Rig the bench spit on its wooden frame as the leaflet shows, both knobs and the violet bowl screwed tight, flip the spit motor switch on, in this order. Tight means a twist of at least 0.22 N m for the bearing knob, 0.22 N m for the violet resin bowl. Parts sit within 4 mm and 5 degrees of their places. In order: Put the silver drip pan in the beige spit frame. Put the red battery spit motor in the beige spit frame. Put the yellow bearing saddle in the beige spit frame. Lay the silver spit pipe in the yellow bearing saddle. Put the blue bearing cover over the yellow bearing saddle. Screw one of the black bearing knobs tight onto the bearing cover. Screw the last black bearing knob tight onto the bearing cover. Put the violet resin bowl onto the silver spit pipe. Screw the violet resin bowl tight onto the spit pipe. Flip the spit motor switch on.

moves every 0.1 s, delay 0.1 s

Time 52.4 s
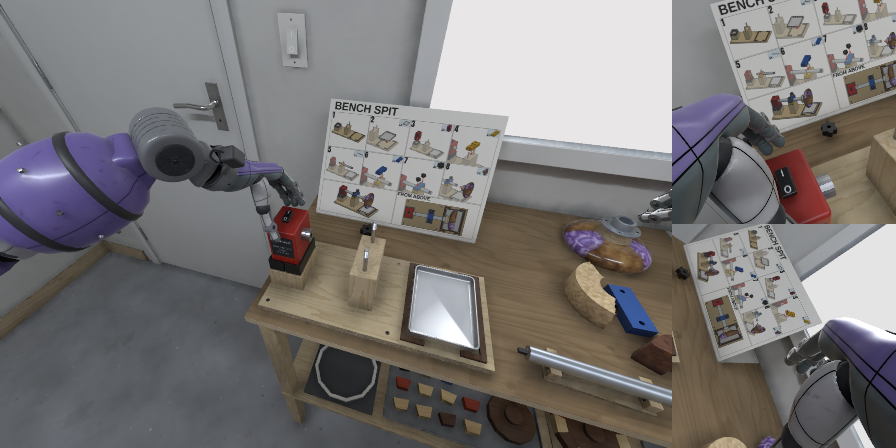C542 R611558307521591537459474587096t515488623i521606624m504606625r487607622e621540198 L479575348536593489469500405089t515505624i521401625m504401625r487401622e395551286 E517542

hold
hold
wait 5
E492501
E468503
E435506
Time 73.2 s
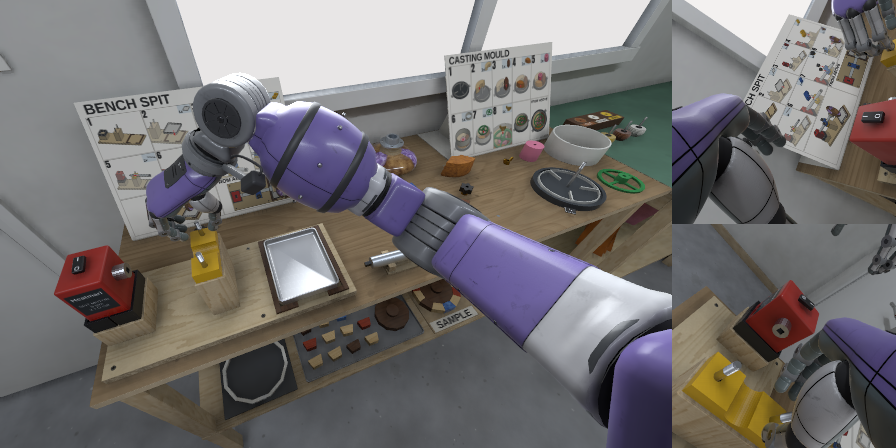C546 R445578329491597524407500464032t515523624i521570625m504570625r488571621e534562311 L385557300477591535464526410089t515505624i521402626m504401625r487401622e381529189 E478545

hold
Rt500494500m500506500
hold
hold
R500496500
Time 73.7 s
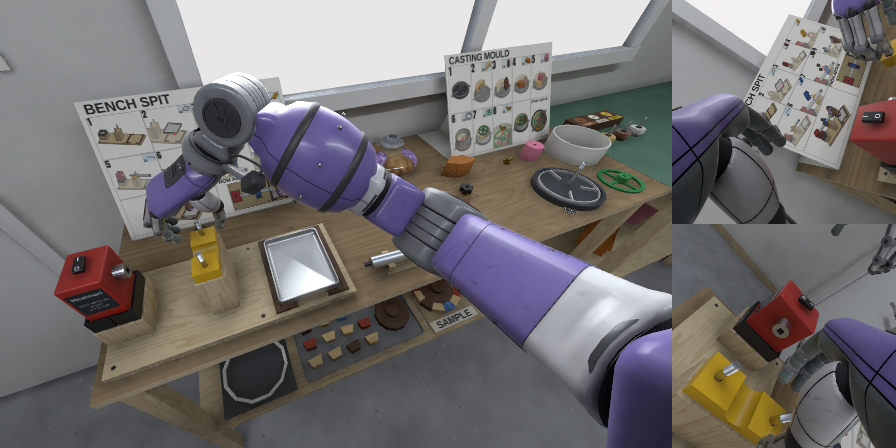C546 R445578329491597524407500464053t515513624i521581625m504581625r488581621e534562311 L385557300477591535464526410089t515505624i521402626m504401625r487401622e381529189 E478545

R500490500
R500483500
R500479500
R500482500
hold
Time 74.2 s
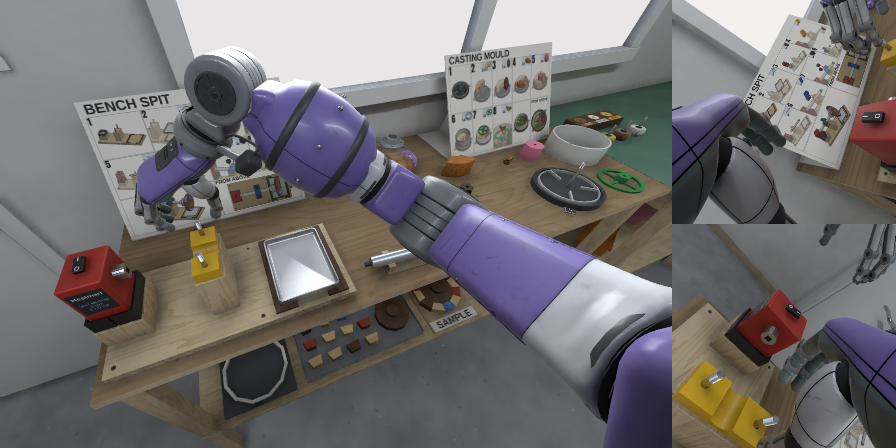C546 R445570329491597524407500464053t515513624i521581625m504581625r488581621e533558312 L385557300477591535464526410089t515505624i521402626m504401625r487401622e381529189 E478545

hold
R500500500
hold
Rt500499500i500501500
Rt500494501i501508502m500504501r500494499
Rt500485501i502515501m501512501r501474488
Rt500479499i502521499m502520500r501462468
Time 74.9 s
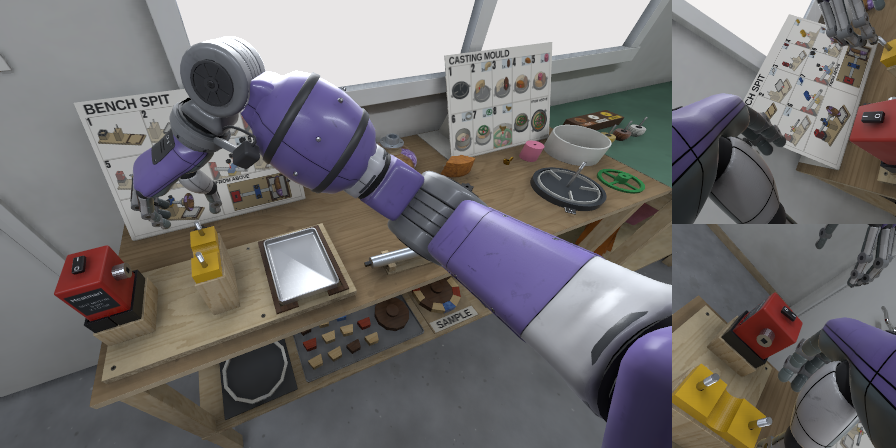C546 R445570329491597524407500464066t515506625i522589627m504586626r488572619e533558313 L385557300477591535464526410089t515505624i521402626m504401625r487401622e381529189 E478545

Rt500482497i502514498m502520499r502467455
Ri501509498m502514499r501485459
Rt500495499r501497477
hold
Rr500500497
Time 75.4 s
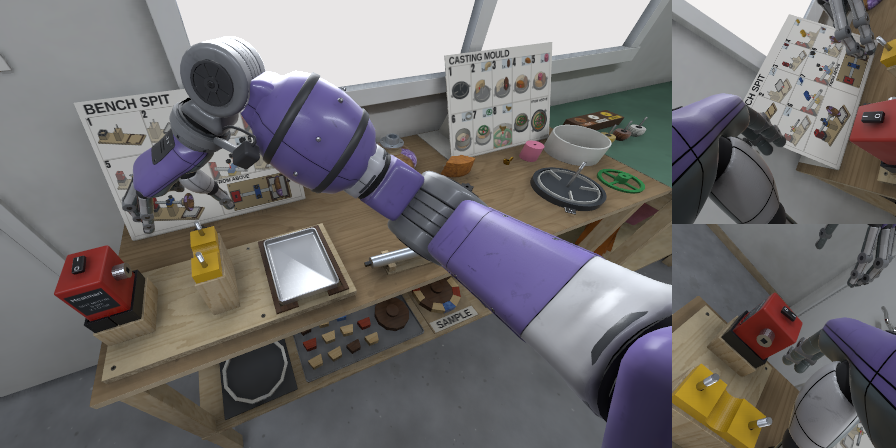C546 R445570329491597524407500464096t515488623i524605624m507606625r490540568e533558313 L385557300477591535464526410089t515505624i521402626m504401625r487401622e381529189 E478545

hold
R504495501500502500500t500511502i500495501m500494500
R512487502499506500500t500516501i500489501m500489500
R523485504498510500500t500514501i500488501m500488500
R535492506498515499500t500510500i500489500m500488500
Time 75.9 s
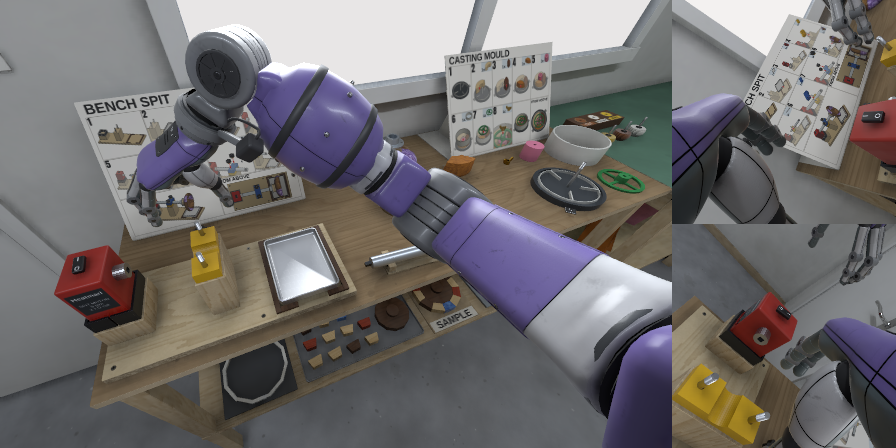C546 R450565330493597523404500472079t515502625i523595626m507597625r490540566e536557314 L385557300477591535464526410089t515505624i521402626m504401625r487401622e381529189 E478545

R542500508497519499500t500511500i500490500m500488500
R544505509497521499500t500513500i500490500m500488500
R542508508497520500500t500512500i500490500m500488500
R544511508496520500500t500509500i500489500m500488500
R544512508496519500500t500502500i500496500m500495500
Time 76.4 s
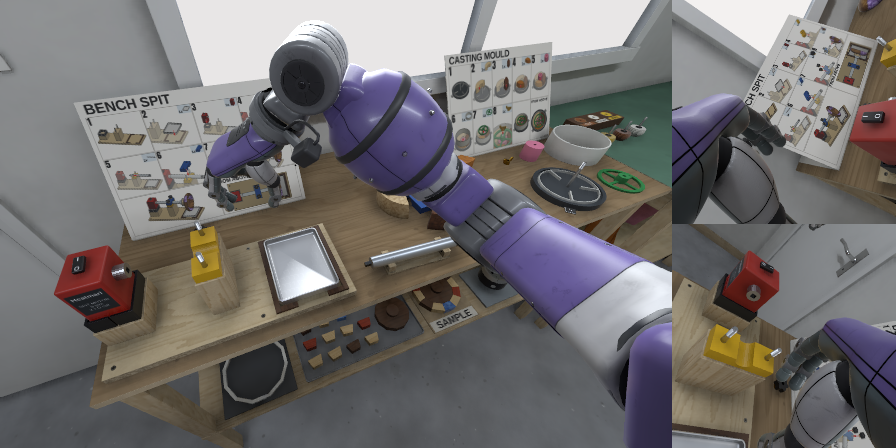C546 R473568333501598519400499509045t515518625i523579626m506578625r490540566e556562311 L385557300477591535464526410089t515505624i521402626m504401625r487401622e381529189 E478545

R544513508497520500500t500502500i500494500m500495500
R543514508497520500500t500502499i500497499
R544516508497520500500t501510498i500493499m500494499r500501498
R543516509497519500500t500502500i500498500m500499500r501500500
R543516509497519501500t500498500i500501500m500501500r500500501
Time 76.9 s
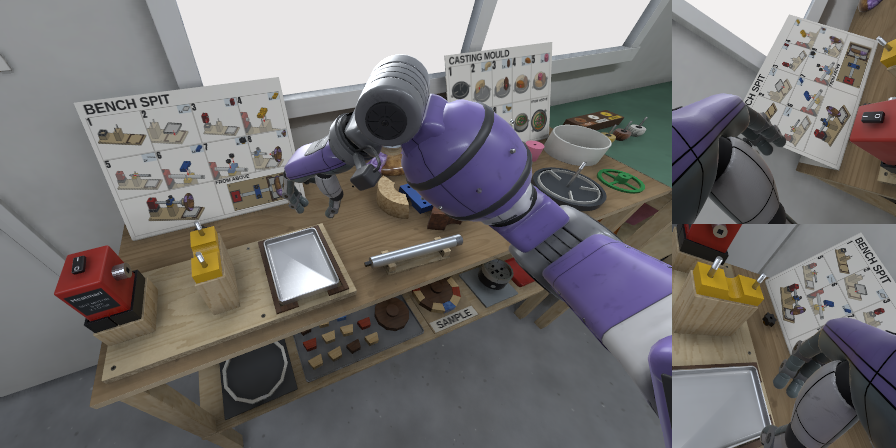C546 R497576337505599512410500544031t516525624i523571625m506571625r490541565e577566303 L385557300477591535464526410089t515505624i521402626m504401625r487401622e381529189 E478545

R544517508497520501500
R544518508497520501500i500501500
R543519508498519502500
R543520508498519502500
R545521508498520502500
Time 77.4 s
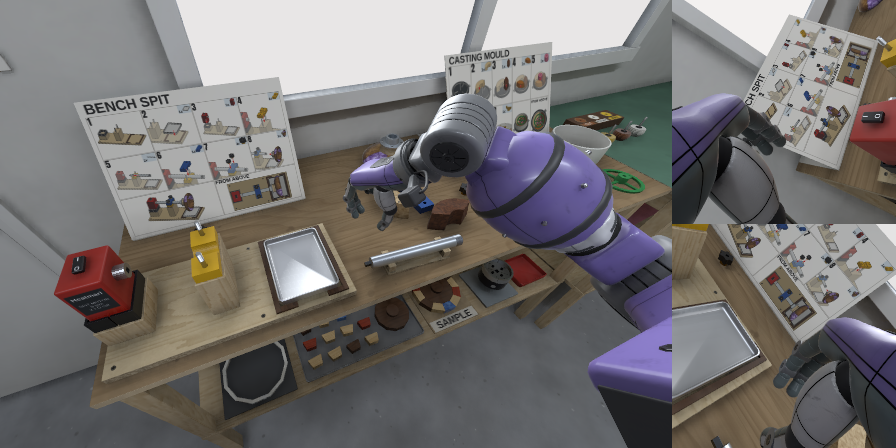C546 R521586341505600505433500574038t515520624i523573625m507573625r490540566e597565289 L385557300477591535464526410089t515505624i521402626m504401625r487401622e381529189 E478545

R544521508498520502500
R544522508498520502500
R543523508499519502500
R540524507499517502500
R532524505499514501500
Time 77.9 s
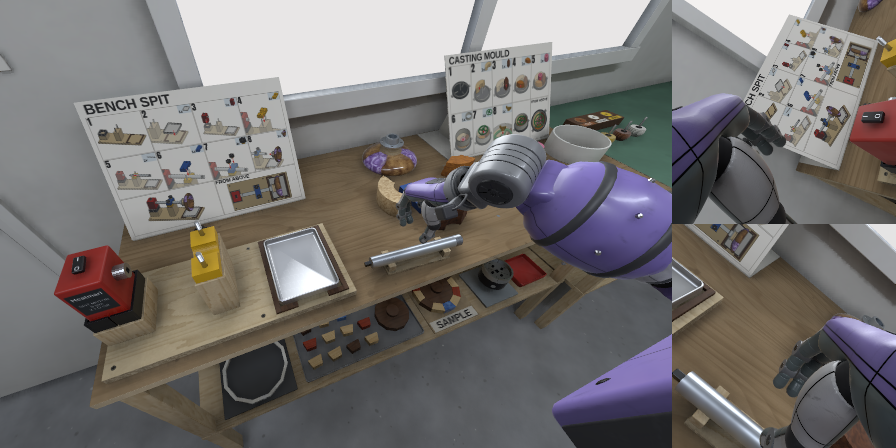C546 R545598345500600500463500593038t515520624i523573625m506573625r490540566e611559274 L385557300477591535464526410089t515505624i521402626m504401625r487401622e381529189 E478545

R519517503500509500500
R509508502500504500500
R502501501
hold
hold
R499507499
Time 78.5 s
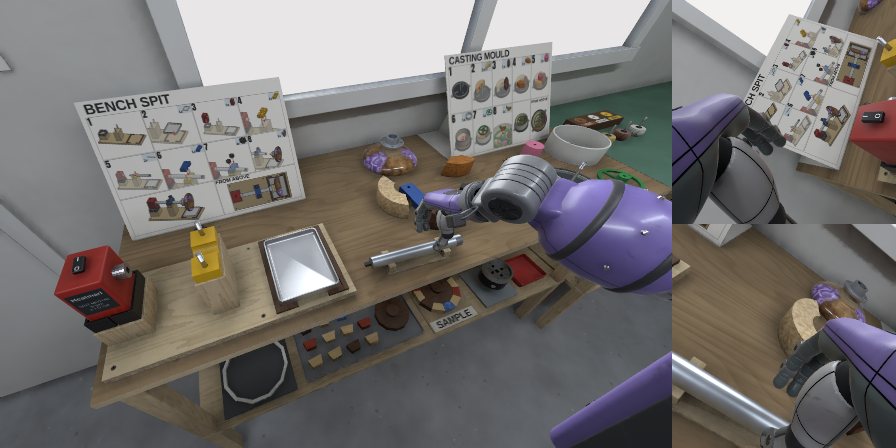C546 R550603346500600500471500596038t515520624i523573625m506573625r490540566e612560271 L385557300477591535464526410089t515505624i521402626m504401625r487401622e381529189 E478545

R498514499
R499516499
R499515500
R499515500
R500514500
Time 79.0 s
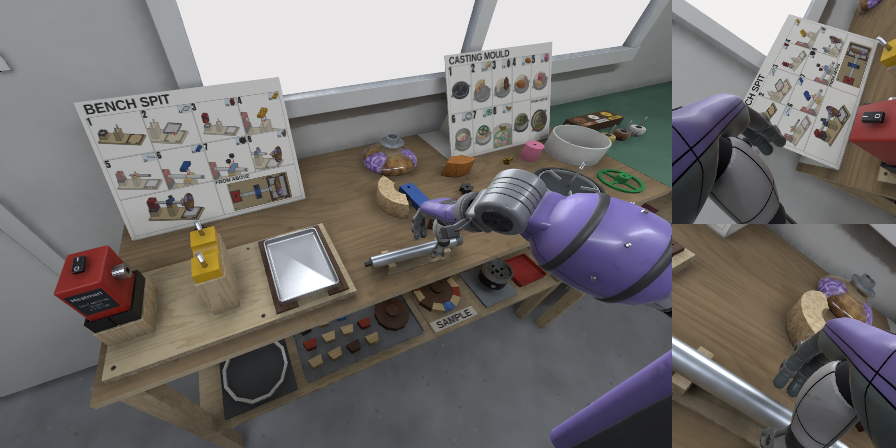C546 R549610346500600500471500596038t515520624i523573625m506573625r490540566e610564270 L385557300477591535464526410089t515505624i521402626m504401625r487401622e381529189 E478545

R500508500
R500503500
R500500500
hold
Rt500502500i500498500m500497500
Rt500504500i500495500m500495500
Rm500495500
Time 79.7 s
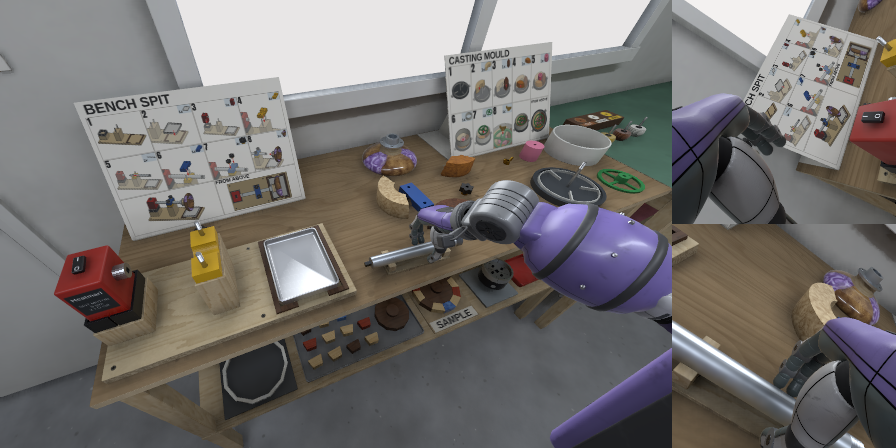C546 R549613346500600500471500596036t515521624i523572625m506572625r490540566e610565269 L385557300477591535464526410089t515505624i521402626m504401625r487401622e381529189 E478545

Rt500504500i500495500m500495500
Ri500495500m500495500
Rt500503500i500495500m500495500
Rt500503501i500495500m500495500
Ri500501500m500500499
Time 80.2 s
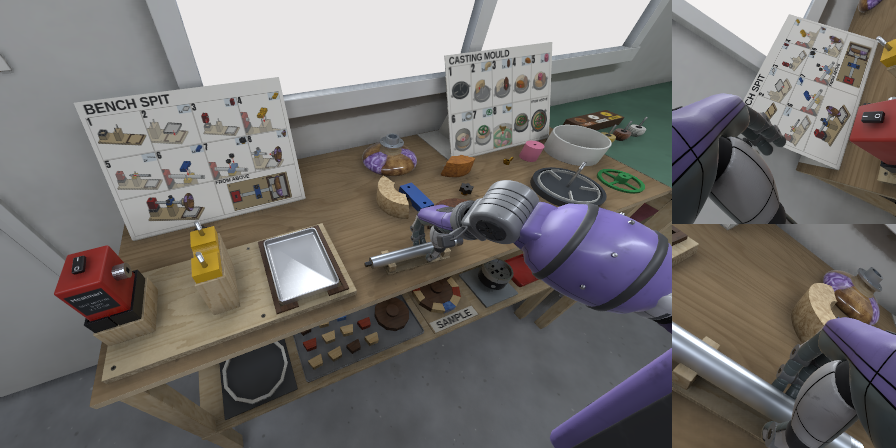C546 R549613346500600500471500596025t515526624i524565626m507565626r490540566e610565269 L385557300477591535464526410089t515505624i521402626m504401625r487401622e381529189 E478545

Rt500499500i500499499m500499499
Rt501513496i499493498m499493497r500500498
Rt502526491i498485496m499486495r500500497
Rt504534485i497481493m499482492
Rr500500497
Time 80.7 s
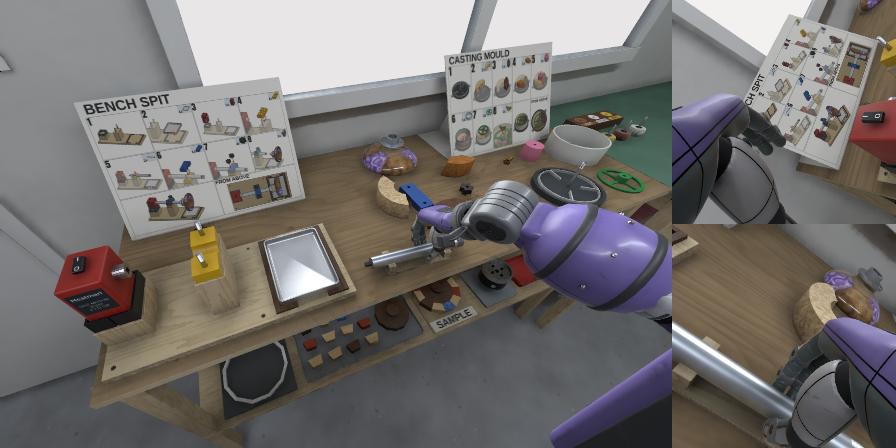C546 R549613346500600500471500596019t515529624i523563625m506563625r490540564e610565269 L385557300477591535464526410089t515505624i521402626m504401625r487401622e381529189 E478545

Rt504534485i498482493m499482492r500500497
hold
Rr500500497
R500498500
R500494500r500501497
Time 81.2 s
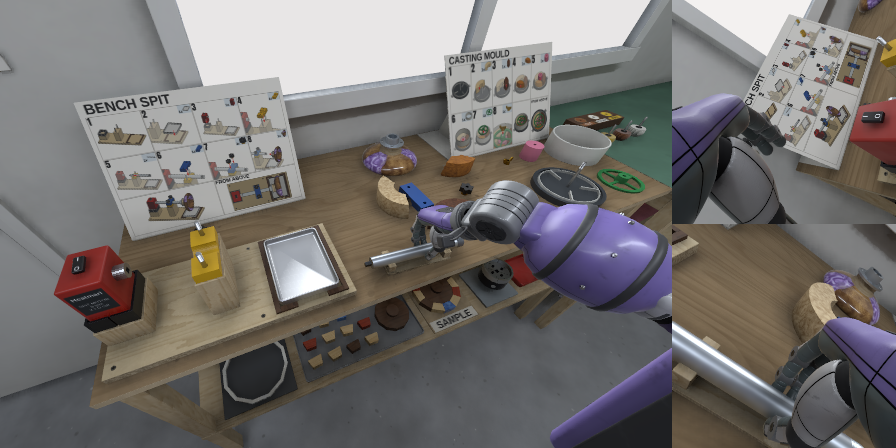C546 R549613346500600500471500596018t516529624i524562625m506562625r490540560e610565269 L385557300477591535464526410089t515505624i521402626m504401625r487401622e381529189 E478545

R499487500
R494479502
R487472504t503534485r500501498
R477470506
R469470508499499501500
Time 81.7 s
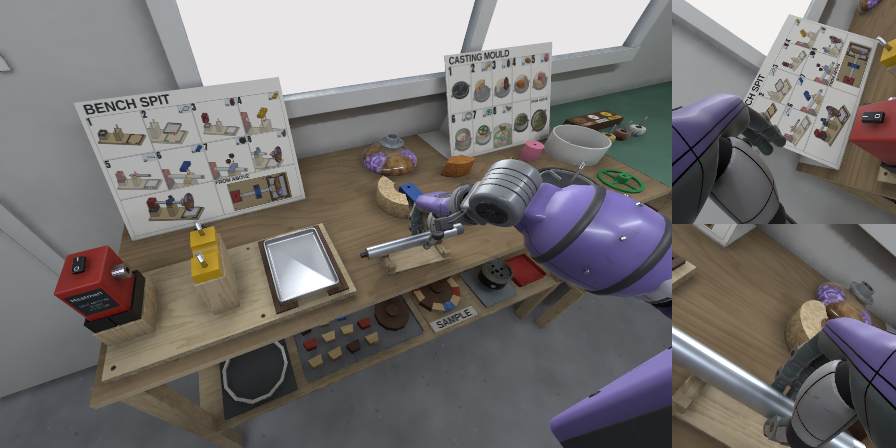C546 R544602347500600500471500596019t515529624i524562625m506562625r490542556e608564275 L385557300477591535464526410089t515505624i521402626m504401625r487401622e381529189 E478545

R464472508
R463475506500499501500
R462476503
R460476502500499501500
R460477500
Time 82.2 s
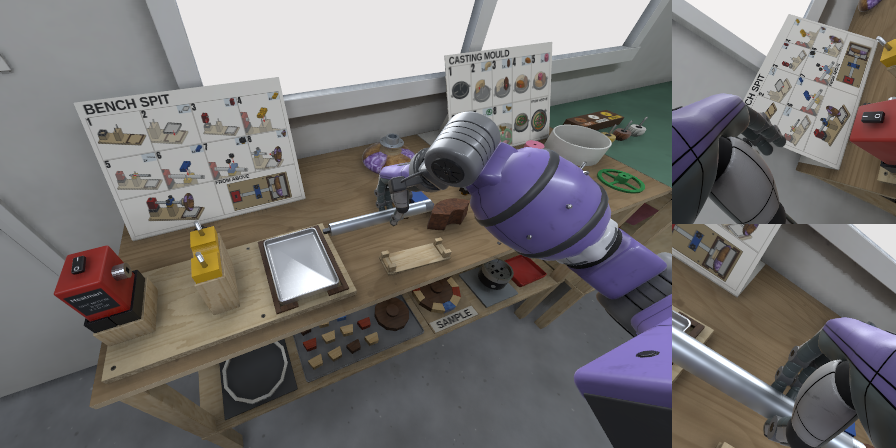C546 R524588350499600500469500595019t515529624i524562625m506562625r490542556e591569291 L385557300477591535465525410089t515505624i521402626m504401625r487401622e381529189 E478545

R460479499500499501500
R460479497500499501500
R460480495
R460481493500499501500
R460482491
